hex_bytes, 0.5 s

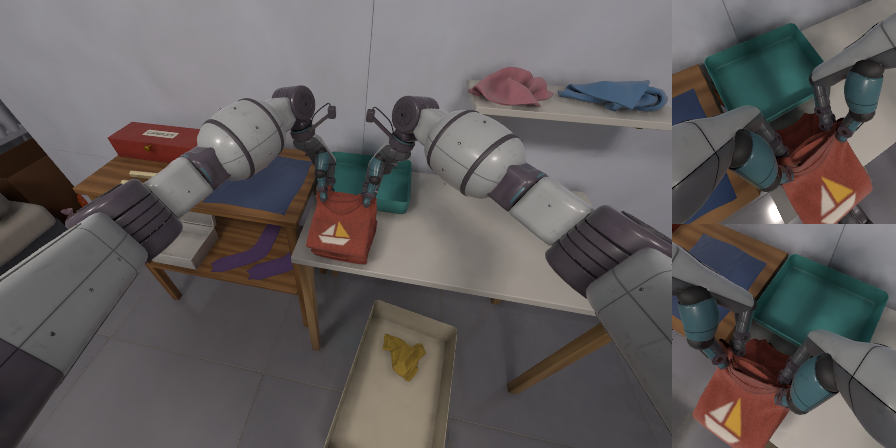R 86 519 596, -35 72 -60, -2 63 77, 2, tips 21 42 154, 30 64 155, 6 66 155. L -28 518 618, 8 72 -68, -33 -63 -71, 0, tips 21 -41 154, 30 -62 155, 6 -62 154. Base. Head 6 46. Camera 1384, 0 72 70, 100 0 0

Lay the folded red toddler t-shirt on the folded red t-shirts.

7EF81981280C8067FFFFF8008008008008008008008008007F77E580D800800800FFF800800800800800800800800800800800800800800
